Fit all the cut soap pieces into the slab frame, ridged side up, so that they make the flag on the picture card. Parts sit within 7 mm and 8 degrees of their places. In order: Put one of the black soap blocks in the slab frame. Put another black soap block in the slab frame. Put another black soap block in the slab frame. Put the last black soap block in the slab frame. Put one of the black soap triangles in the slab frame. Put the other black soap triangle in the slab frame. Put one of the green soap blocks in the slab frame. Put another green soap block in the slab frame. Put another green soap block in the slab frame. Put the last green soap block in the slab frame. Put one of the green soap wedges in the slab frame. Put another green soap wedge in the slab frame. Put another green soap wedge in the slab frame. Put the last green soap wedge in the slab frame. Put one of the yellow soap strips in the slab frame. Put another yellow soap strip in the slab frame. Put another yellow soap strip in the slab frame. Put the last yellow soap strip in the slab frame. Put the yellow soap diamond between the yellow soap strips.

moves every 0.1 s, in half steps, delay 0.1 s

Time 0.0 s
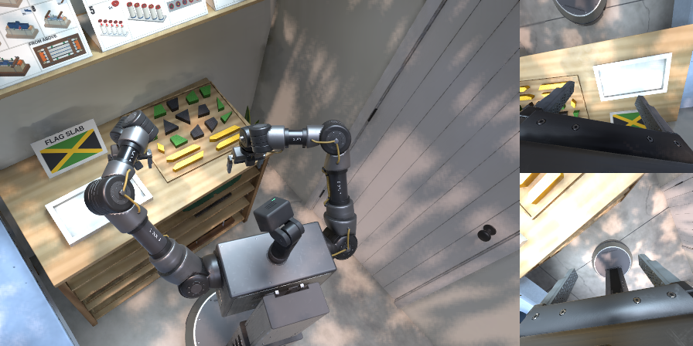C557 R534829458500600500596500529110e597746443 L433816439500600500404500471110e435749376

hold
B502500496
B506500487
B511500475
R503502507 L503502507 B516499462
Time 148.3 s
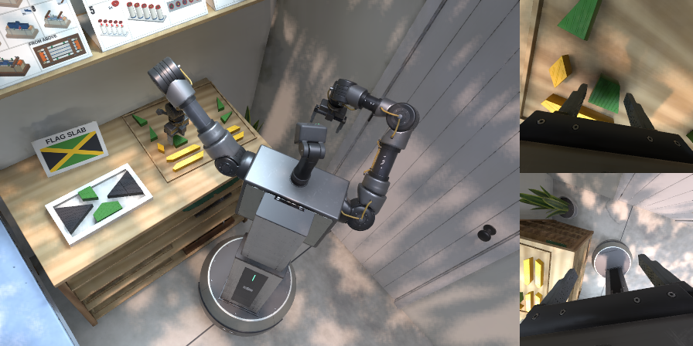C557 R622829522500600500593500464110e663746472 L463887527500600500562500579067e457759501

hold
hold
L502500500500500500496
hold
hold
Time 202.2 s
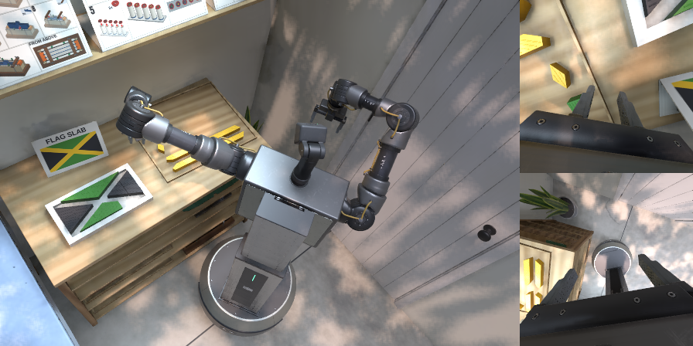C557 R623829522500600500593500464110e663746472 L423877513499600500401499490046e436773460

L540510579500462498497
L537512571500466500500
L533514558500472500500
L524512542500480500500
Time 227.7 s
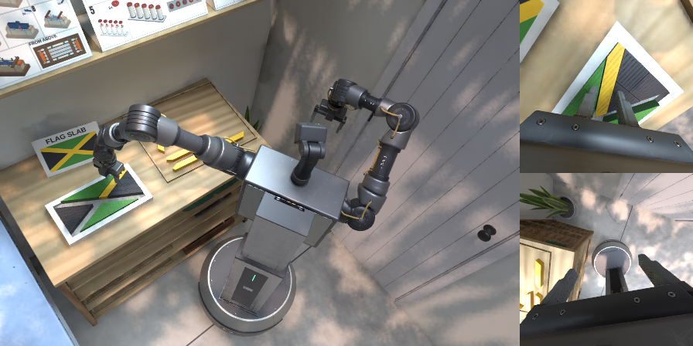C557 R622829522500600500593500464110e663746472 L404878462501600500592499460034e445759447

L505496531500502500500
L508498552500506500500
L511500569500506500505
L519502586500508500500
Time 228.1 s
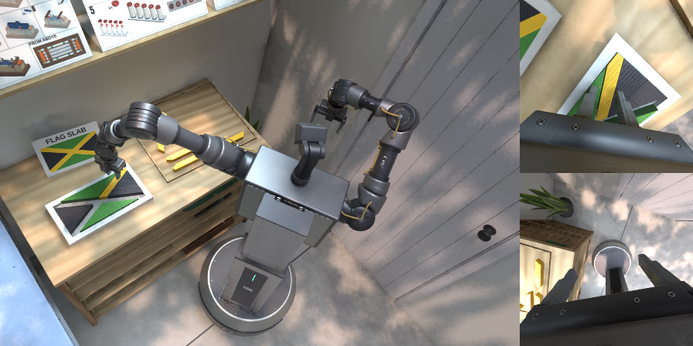C557 R623829522500600500593500464110e663746472 L405877467500600500591500458034e445759450

L523500597500508500503
L532498604502510500500e498504548
L540498608502510500500
L546500605500510500500
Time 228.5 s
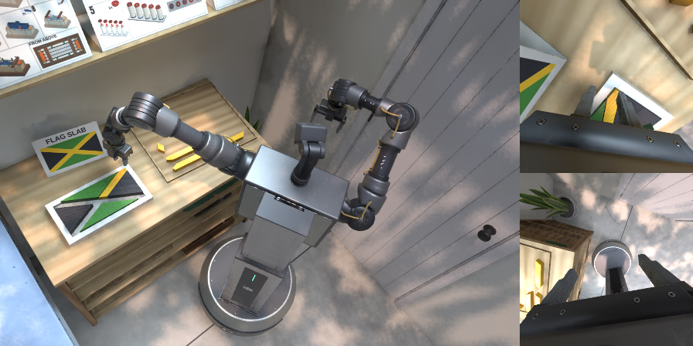C557 R622829522500600500593500464110e663746472 L411877489500600500588500452036e445759462

L549500599500510500503
L554500596500510500500
L560500595502510500504
L565500587500510500500
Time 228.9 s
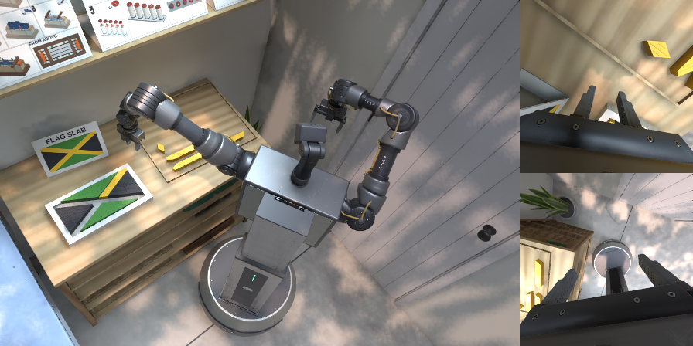C557 R622829522500600500593500464110e663746472 L421877509500600500584500446041e446760474

L572500582500510500500
L579500579500510500500
L583500574502510500500
L587500566502510500500
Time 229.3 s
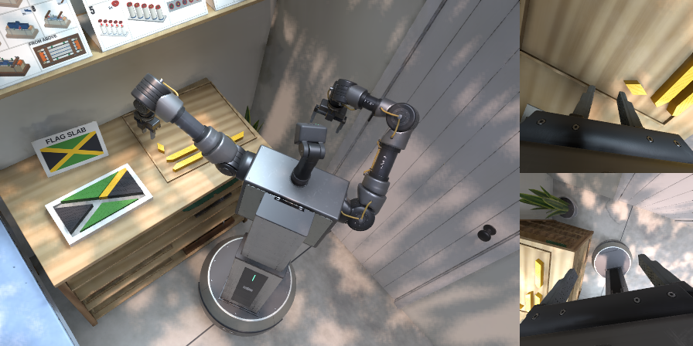C557 R623829522500600500593500464110e663746472 L436877526500600500580500440041e448761485

L590500561500510500500
L595498554500510498500
L600498548500508498500
L603498541500508498500
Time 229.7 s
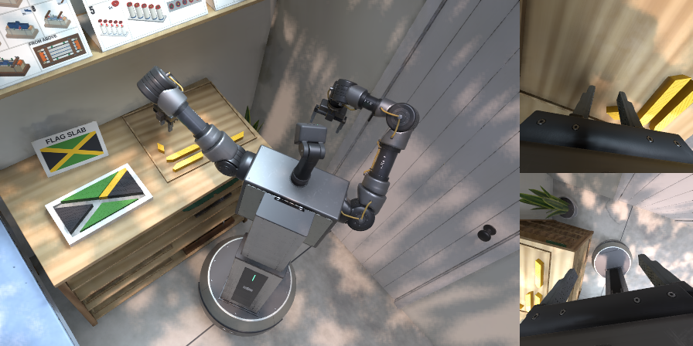C557 R622829522500600500593500464110e663746472 L453877537500600500576500435041e450762492

L606500533500510500500
L607500525500510500500
L609498517500510500500
L610498509502510498500
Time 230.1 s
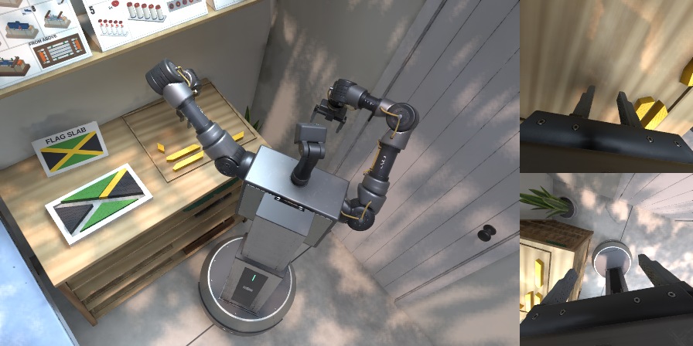C557 R622829522500600500593500464110e663746472 L474877544499600499572500431041e456763503

L609498499502510498500
L611498489500510498500
L612500483500510498500e553498551
L610504473500510500500e544512552
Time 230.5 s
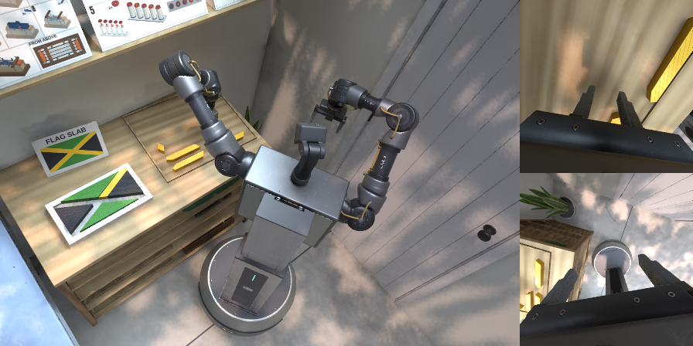C557 R622829522500600500593500464110e663746472 L497877544500600500567500426041e467761514

L605508466500510500500e538526553
L589514463498508498500e539528549
L572516467498506498500e538526544
L553514472500506498500e529524535
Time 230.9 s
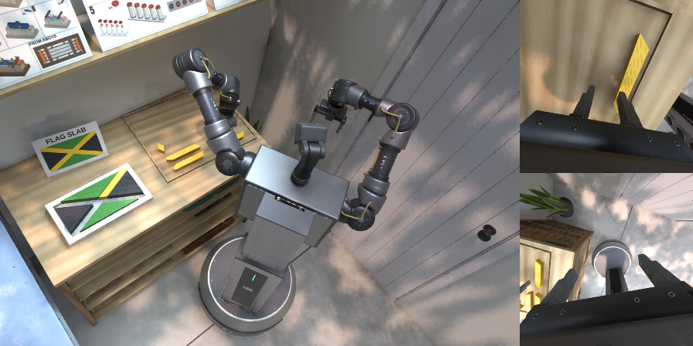C557 R623829522500600500593500464110e663746472 L519879537500600500562500421041e479765527

L538510480
L520504489
L507502495
hold
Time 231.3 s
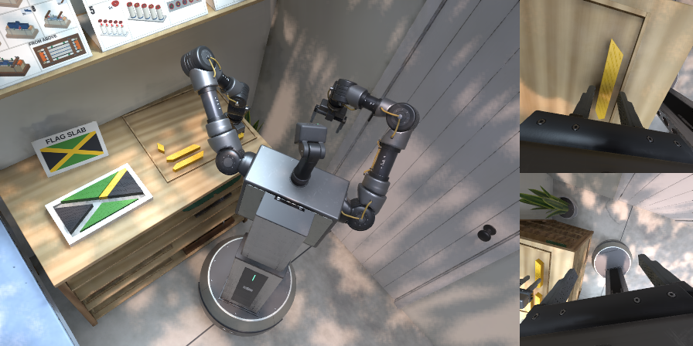C557 R623829522500600500593500464110e663746472 L526881533500600500560500420041e483767530

hold
hold
L500506500
L500516502
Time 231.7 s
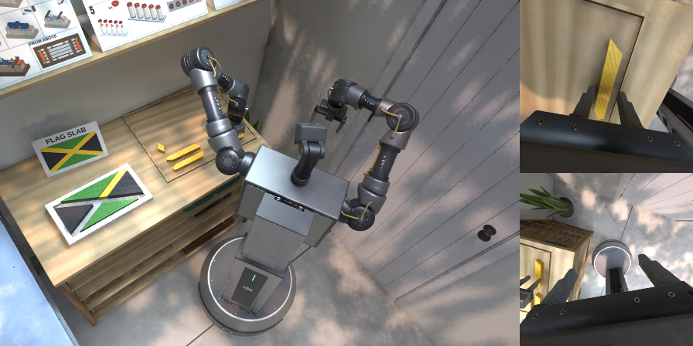C557 R622829522500600500593500464110e663746472 L526881533500600500560500420041e482767530

L498526502
L498528502
L498524500
L500516500
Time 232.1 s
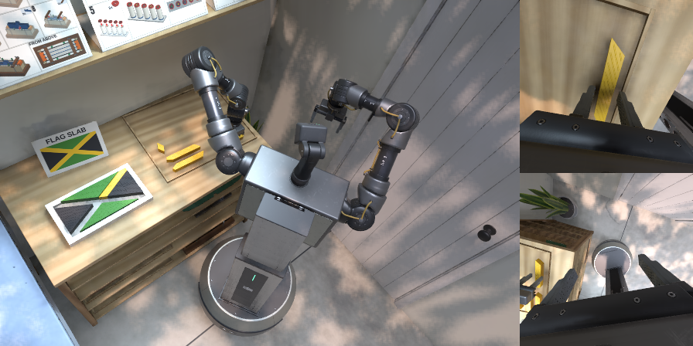C557 R623829522500600500593500464110e663746472 L526885533500600500560500420041e483770533

L500510498
hold
hold
hold
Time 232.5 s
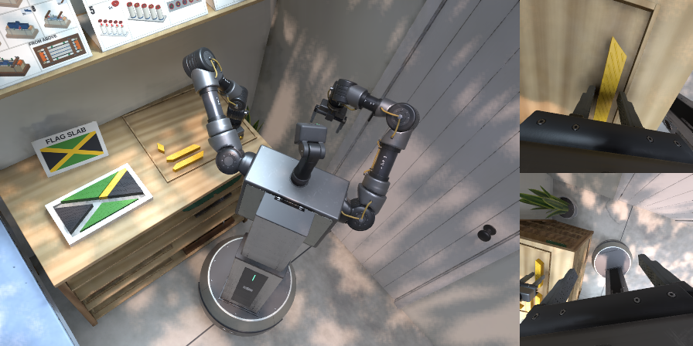C557 R623829522500600500593500464110e663746472 L525888533500600500560500420041e484772534

L500500500500500500495
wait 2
L500500500500500500495
hold
L500500500500500500495
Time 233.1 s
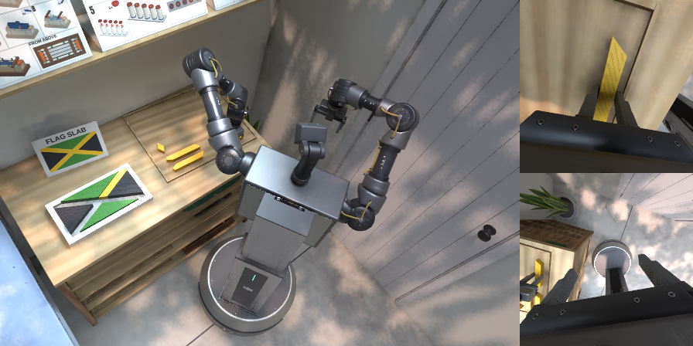C557 R623829522500600500593500464110e663746472 L525888533500600500560500420030e484772534

hold
L500498500500500500495
hold
hold
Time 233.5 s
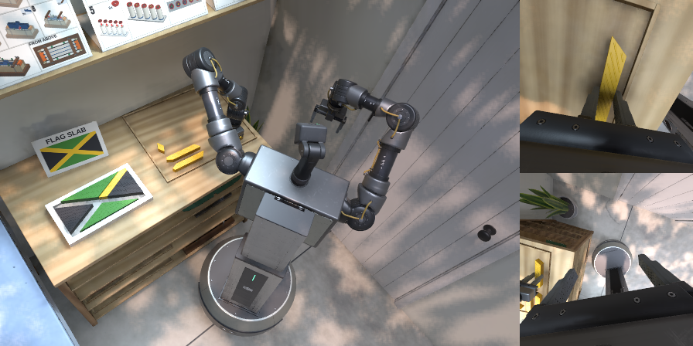C557 R623829522500600500593500464110e663746472 L525888533500600500560500420026e484772534

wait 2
L500488498
L500474498
L500458498
L500446500
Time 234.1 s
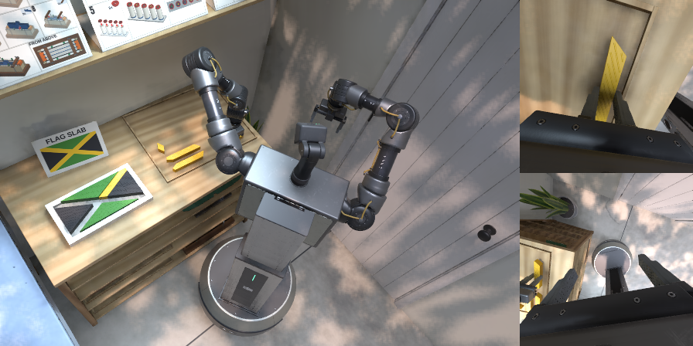C557 R623829522500600500593500464110e663746472 L525885533500600500560500420026e483769531

L491446505500496500500
L478456513500488500500
L462472522500482500500e452498468
L449488528500476502500
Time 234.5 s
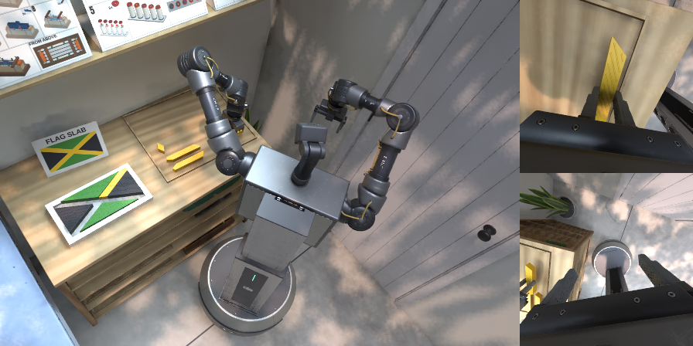C557 R623829522500600500593500464110e663746472 L523875535501600500564500423026e476764524

L432498530500468502500
L420498532500462500500
L415498527500460500500
L411498522500460502500
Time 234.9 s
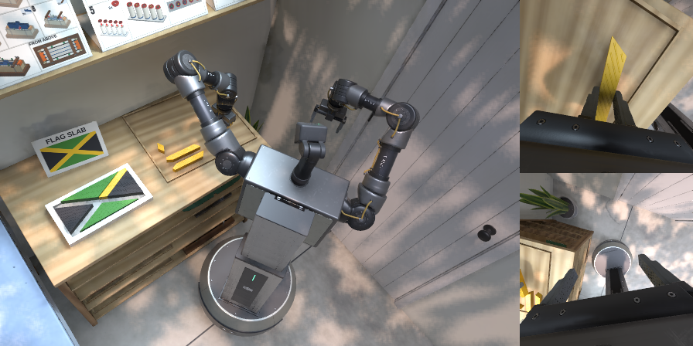C557 R623829522500600500593500464110e663746472 L508874541501600500580499440026e462769516

L408500516500460502500
L407500512502460502500
L406500503502460502500
L403498497500458502500
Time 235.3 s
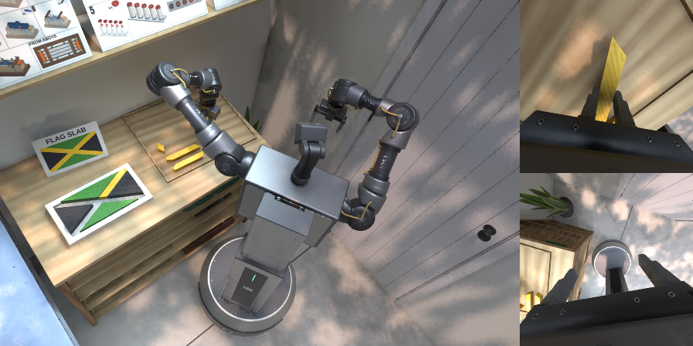C557 R623829522500600500593500464110e663746472 L490874544500600500594500465026e449776506

L404498491500458502500
L405500485500458502500
L408498479502460502500
L411496472500460502500
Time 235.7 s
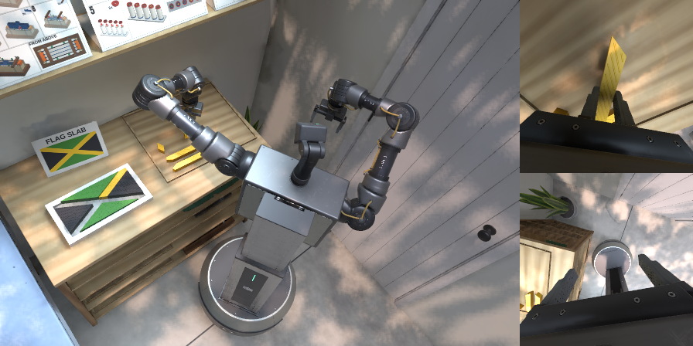C557 R622829522500600500593500464110e663746472 L471874543501600500600499493026e440781493

L412496466500460502500
L413496460500460502500
L416498452500460502500
L419498447500458500500
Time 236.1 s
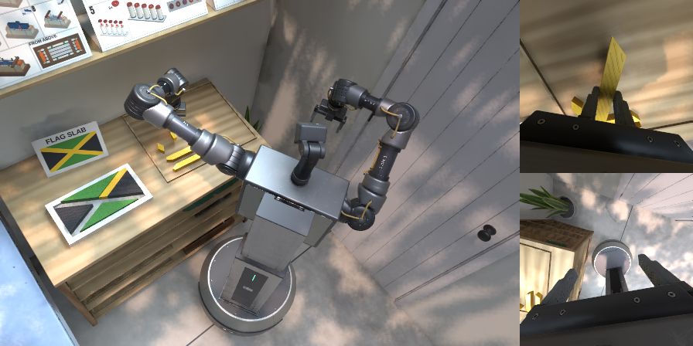C557 R623829522500600500593500464110e663746472 L456874537500600500598500518026e437778484

L424498443500460500500
L427496440500460502500
L433498435500460502500
L440498432500460500500
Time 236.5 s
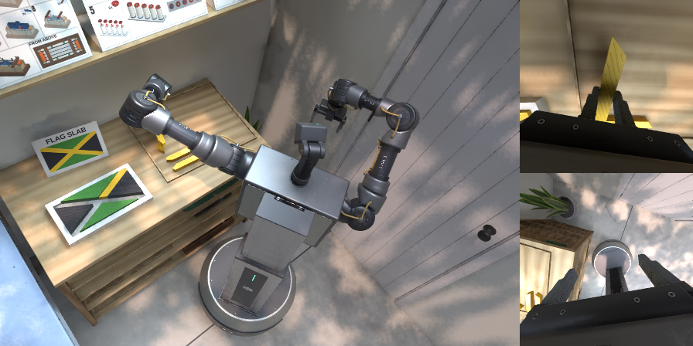C557 R622829522500600500593500464110e663746472 L439874526500600500589500545026e436774472

L443498426500460500500
L447498423500460500500
L454498420500460502500
L458498418500458502500
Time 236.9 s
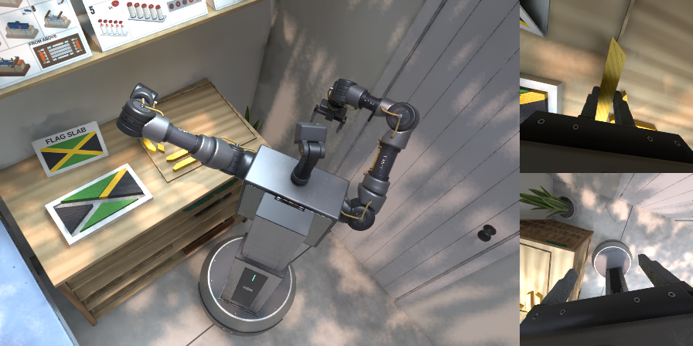C557 R622829522500600500593500464110e663746472 L427874511500600500573499569026e437771459

L463500417500460500500
L467500412500460500500
L472500410500460500500
L478498409500460500500
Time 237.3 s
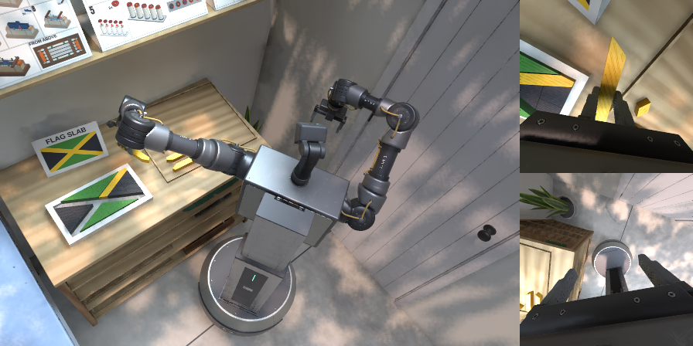C557 R622829522500600500593500464110e663746472 L419874494500600500550500586026e439770445

L484498408498460500500
L490498409498460500500
L494498420500464500500
L497500431500470500500e528474474
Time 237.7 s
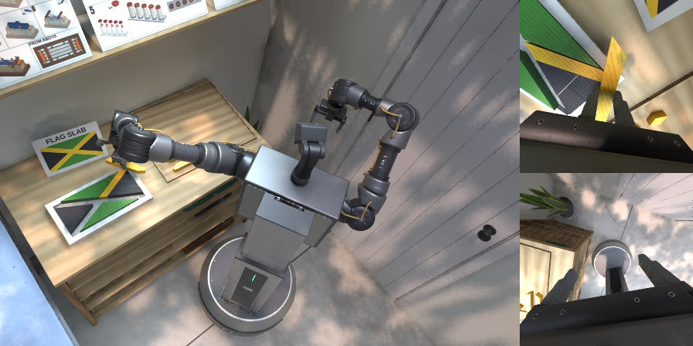C557 R622829522500600500593500464110e663746472 L415874476500600500524500597026e442769432

L498500437498474500500e538426539
L501500427498470500500e540408577
L509502418500464502500e534428568
L511506421502466502500e519464533
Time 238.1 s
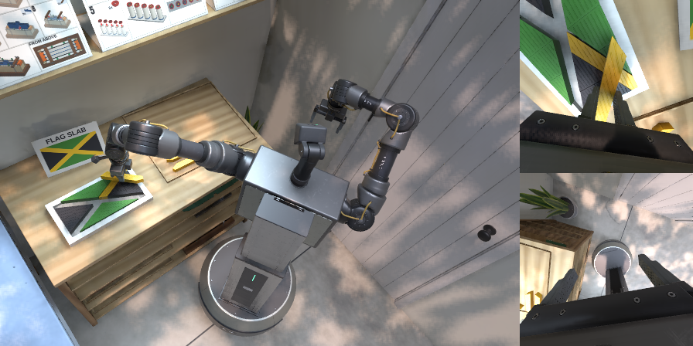C557 R622829522500600500593500464110e663746472 L415875459500600499499501600026e451755438

L509512429500470500500e509488509
L506512446500478500500e502500498
L506510462500484500500e500500498
L505502481500490500500
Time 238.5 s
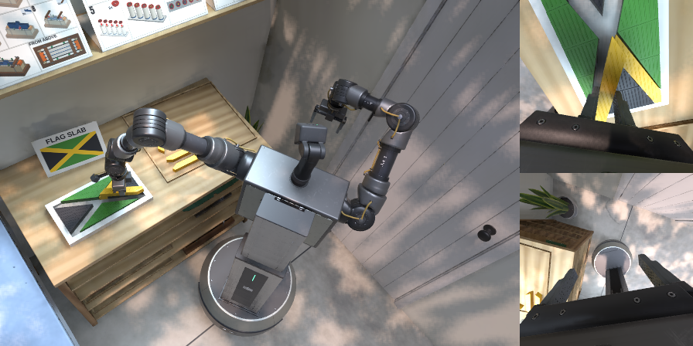C557 R622828522500600500593500464110e663746472 L417877446500600500480500598026e452753439

hold
hold
hold
hold
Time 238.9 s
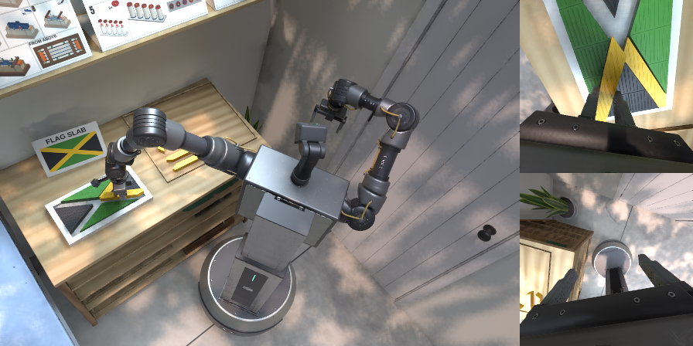C557 R623829522500600500593500464110e663746472 L417877445500600500477500597026e452753439

L500500500
Le498500512
L500502500
L500504500e495500521
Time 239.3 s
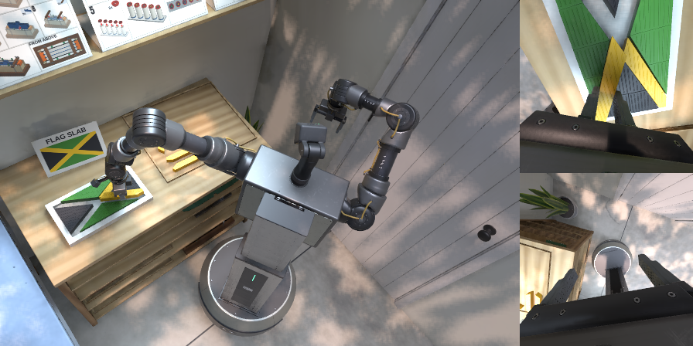C557 R622829522500600500593500464110e663746472 L417878445500600500477500597026e452753439

L500506500
L500508500e492504523
L500510500
L500510500e490506523
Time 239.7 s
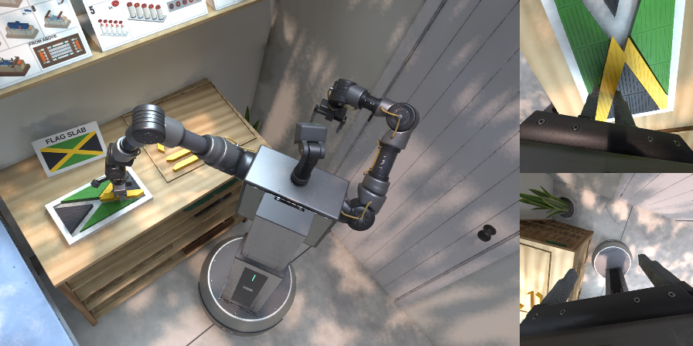C557 R622829522500600500593500464110e663746472 L417879445500600500477500597026e450754444

L500510500
L500510500
L502512500
L502510500
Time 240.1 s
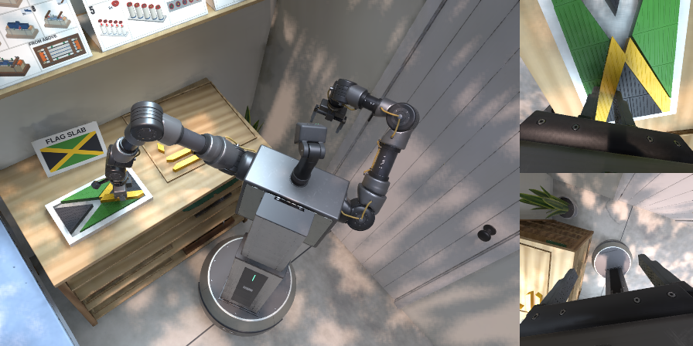C557 R622829522500600500593500464110e663746472 L417881445500600500477500597026e449755446

L504508501
L504504501
L506502501
L506500501
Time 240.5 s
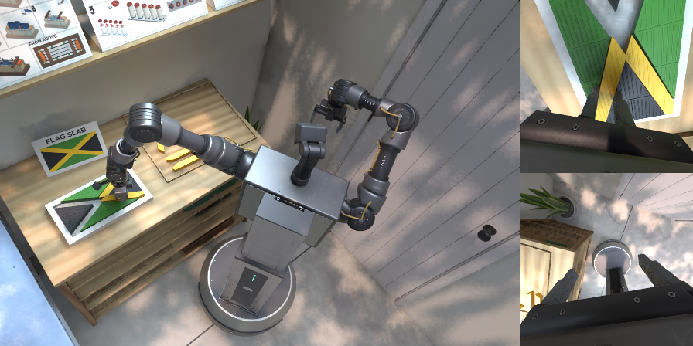C557 R622829522500600500593500464110e663746472 L417883445500600500477500597026e447756446

hold
L502498500
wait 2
L502498500
L502498500500502500515
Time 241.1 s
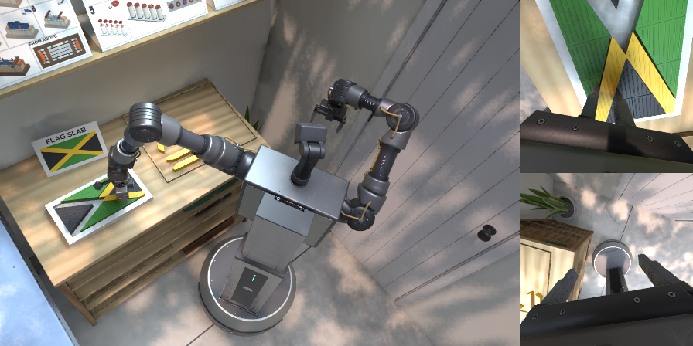C557 R622829522500600500593500464110e663746472 L418883445500600500477500597026e448756446

L502500500500502500508
L502500500500500500500
L500500500500500500495
L500500500500500500495
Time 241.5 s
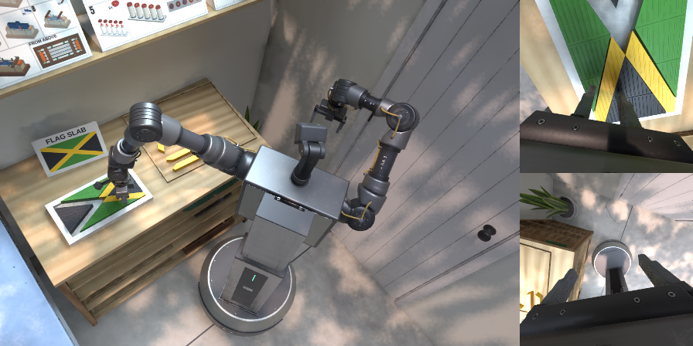C557 R623829522500600500593500464110e663746472 L418883445500600500477500597034e448756446

hold
L500498500
L500492498
L500482498
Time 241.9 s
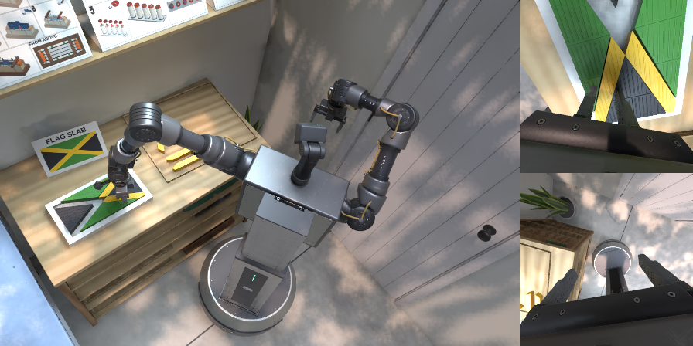C557 R622829522500600500593500464110e663746472 L418883445500600500477500597034e448756446

L502472500e515480523
L502468500e515476535
L502478500
hold
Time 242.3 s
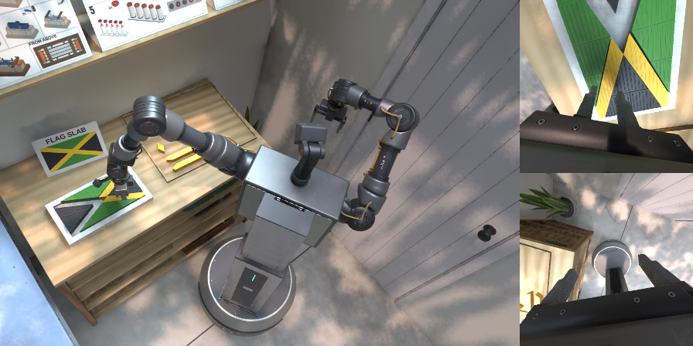C557 R623829522500600500593500464110e663746472 L419877445500600500477500597034e451752450

hold
L498500498
hold
hold
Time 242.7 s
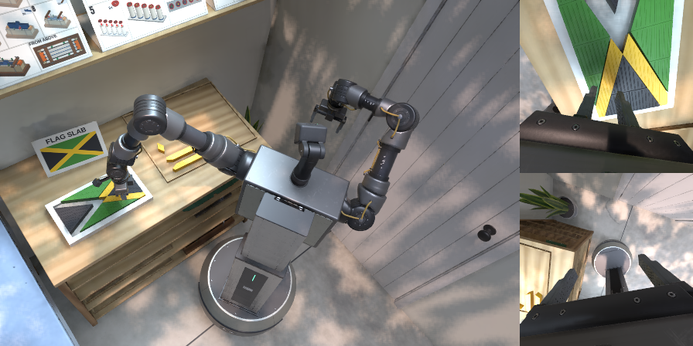C557 R622829522500600500593500464110e663746472 L418877445500600500477500597034e451752450

L496498514500498500500
L491498531500496500504
L484498552500494500500
L481498570500492500503
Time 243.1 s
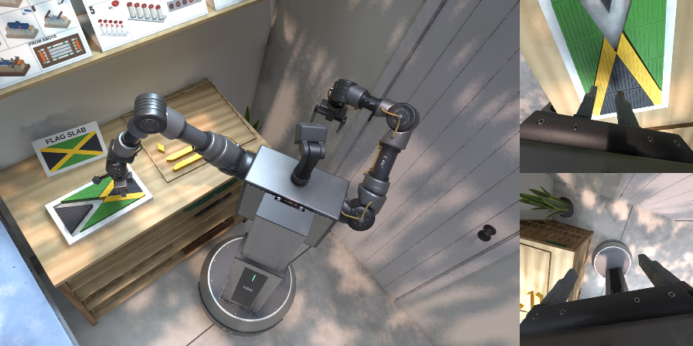C557 R623829522500600500593500464110e663746472 L417877449500600500476500597036e451752452

L482498590500490500500
L487500605500488500500
L499500611500488500500
L508500613500488500504
